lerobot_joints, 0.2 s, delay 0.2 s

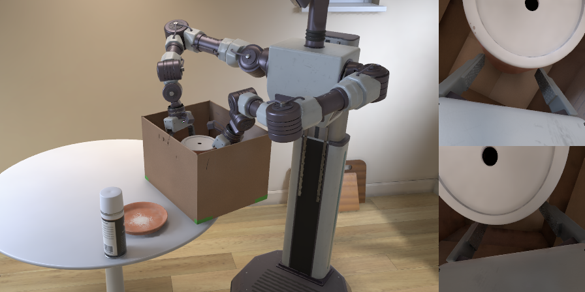R joints 28 100 -49 134 -61 3 -143, 260 -391 133, 1 24 -97, 100 -2 1, 104. L joints 81 -16 -98 108 -63 -24 -66, 267 -245 129, 0 -46 -89, -100 7 -3, 104. Torso joints 708. Camera 1520 605 905, -75 -50 -42, -56 83 3
{"right_j1.pos": 28.3, "right_j2.pos": 99.8, "right_j3.pos": -48.7, "right_j4.pos": 133.7, "right_j5.pos": -60.5, "right_j6.pos": 3.4, "right_j7.pos": -142.9, "right_grip.pos": 100, "left_j1.pos": 81.2, "left_j2.pos": -16.5, "left_j3.pos": -97.7, "left_j4.pos": 108.4, "left_j5.pos": -63.4, "left_j6.pos": -24.2, "left_j7.pos": -66.3, "left_grip.pos": 100, "t1.pos": 708.0}

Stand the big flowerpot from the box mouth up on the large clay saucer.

{"right_j1.pos": 29.9, "right_j2.pos": 102.5, "right_j3.pos": -47.3, "right_j4.pos": 135.6, "right_j5.pos": -58.6, "right_j6.pos": 9.4, "right_j7.pos": -140.5, "right_grip.pos": 100, "left_j1.pos": 82.7, "left_j2.pos": -16.8, "left_j3.pos": -95.2, "left_j4.pos": 110.3, "left_j5.pos": -63.3, "left_j6.pos": -26.0, "left_j7.pos": -62.8, "left_grip.pos": 100, "t1.pos": 708.8}
